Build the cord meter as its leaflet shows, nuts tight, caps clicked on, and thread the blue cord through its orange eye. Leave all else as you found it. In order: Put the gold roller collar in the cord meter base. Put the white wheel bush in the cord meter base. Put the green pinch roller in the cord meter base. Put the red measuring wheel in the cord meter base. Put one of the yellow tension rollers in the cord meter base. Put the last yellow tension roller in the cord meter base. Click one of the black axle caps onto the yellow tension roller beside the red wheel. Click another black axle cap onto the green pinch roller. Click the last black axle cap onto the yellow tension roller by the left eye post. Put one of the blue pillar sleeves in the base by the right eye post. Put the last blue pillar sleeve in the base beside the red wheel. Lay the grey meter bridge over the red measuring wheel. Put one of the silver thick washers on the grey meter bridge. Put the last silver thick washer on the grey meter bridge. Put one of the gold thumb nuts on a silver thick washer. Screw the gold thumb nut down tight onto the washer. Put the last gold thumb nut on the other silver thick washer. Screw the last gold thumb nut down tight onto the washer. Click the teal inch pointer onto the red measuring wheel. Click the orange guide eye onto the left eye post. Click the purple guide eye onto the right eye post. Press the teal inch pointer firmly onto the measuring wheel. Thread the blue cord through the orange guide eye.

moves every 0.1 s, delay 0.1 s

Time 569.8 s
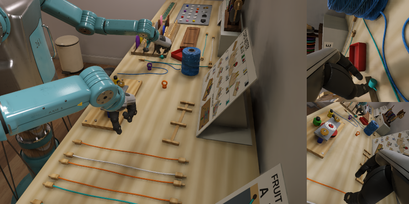C536 R478622391500600500546500589025t515519624i515575625m507543574e411568327 L509648568489583555402500481004t515467625i516439625m507457575e418602551

L502505504500492500500t500499500i500501500m499500500
L501506503t501494498i501505498m500500499
L500506502500499500500t501489496i502510496m500500497
L499504502t500501500i500498500m500499500
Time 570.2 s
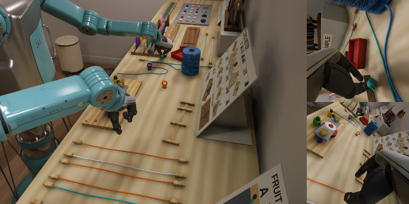C536 R478622391500600500546500589025t515519624i515575625m507543574e411568327 L509651570484583554404500472000t516461623i517444624m506457574e422601546

L500502501t500498500i500501500m500500499
L500501501t501492498i501507498m500500497
Lt501487495i502512495m500500497
Lt501490496i502510496m500500497
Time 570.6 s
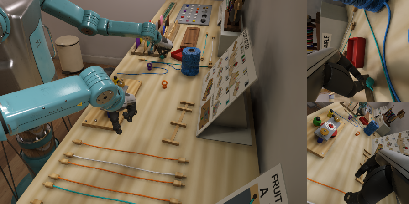C536 R478622391500600500546500589025t515519624i515575625m507543574e411568327 L509651570483583554404500471000t516458622i517447623m506456572e422601546

Lt499507502i499495502m500501503
L500501501
L499501502
L499502503i499498501m500499502
L499502503
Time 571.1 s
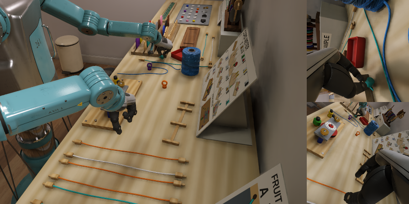C536 R478622391500600500546500589025t515519624i515575625m507543574e411568327 L509652570484583554404500471000t515463624i516443625m506457573e422601546

hold
L500501501
L500501500
hold
